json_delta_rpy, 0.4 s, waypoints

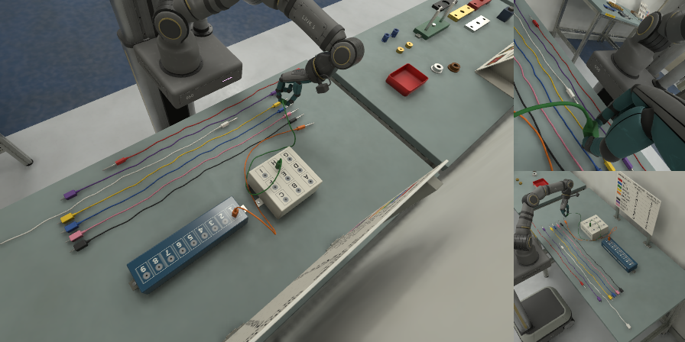R 448 127 165, 7 -17 -98, -93 -36 0, 6, tips 12 27 104, 13 52 105, 5 38 52. Base. Camera 804 -329 747, -33 36 -87, 62 78 10

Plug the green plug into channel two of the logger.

{"arm": {"position": {"x": -18.5, "y": -67.1, "z": 22.4}, "rotation": {"roll": -9.8, "pitch": -4.2, "yaw": 10.7}, "grip": 0.00, "thumb": {"thumb_x": 2.0, "thumb_y": 11.0, "thumb_z": -3.0}, "index": {"index_x": 2.0, "index_y": -10.0, "index_z": -3.0}, "middle": {"middle_x": 0.0, "middle_y": 0.1, "middle_z": 0.0}}, "base": {"forward": 0.0, "left": -0.2, "turn_left": 0.0}}
